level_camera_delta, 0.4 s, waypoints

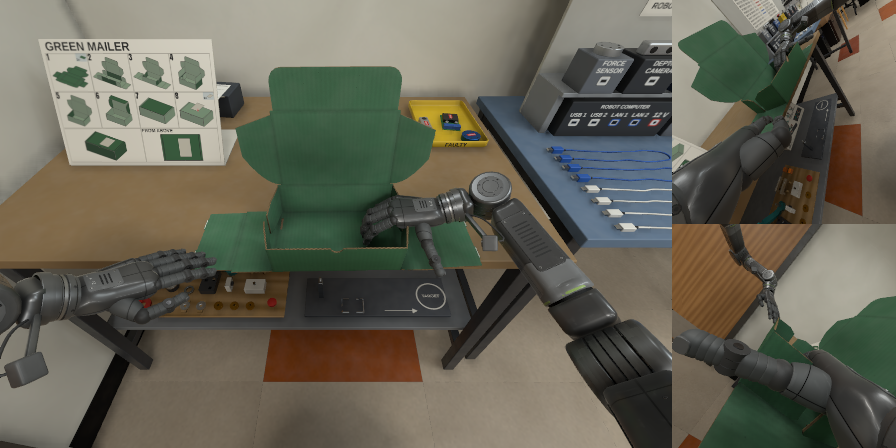R 94 479 399, -51 86 1, -86 -51 -3, 63, tips 122 2 32, 21 80 125, 4 81 125, -13 81 122, -28 83 109. L -293 472 246, 10 98 15, -75 17 -64, 42, tips 55 -91 68, 27 -143 97, 4 -154 102, -18 -145 98, -39 -123 85. Base. Head 0 37. Camera 1261, 0 73 69, 100 0 0

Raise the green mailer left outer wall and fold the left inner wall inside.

R498514497497500501499t500499500i500500500m500500501r500501500l500500500 L529544485524477475501t500500500i500500500m500500500r500501500l500500500 B500500500
